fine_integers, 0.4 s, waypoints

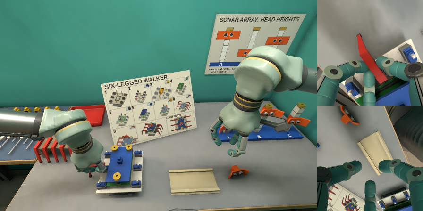R 348 -289 225, 0 0 -100, -34 94 0, 31, tips 0 -23 147, 20 11 147, -20 12 147. L 454 127 87, 13 0 -99, 97 -23 12, 10, tips 0 19 147, 7 -7 145, -8 -6 143. Base. Head -13 38. Camera 109 -21 603, 76 -18 -62, -23 -97 0
34808,-28852,22505,5421,-30932,-72,3064,0,-2307,14662,2023,1147,14650,-2040,1194,14675,45373,12655,8700,23948,19039,1554,953,0,1888,14697,650,-675,14494,-780,-633,14319,0,0,0,-2312,6633

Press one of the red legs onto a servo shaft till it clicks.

34794,-28778,22453,5362,-30903,-1,3054,0,-2267,14625,2037,1145,14646,-2020,1195,14667,45357,12670,8657,23969,19037,1539,1898,0,2233,14650,1343,-922,14527,-1249,-829,14365,-73,16,-2,-2328,6633
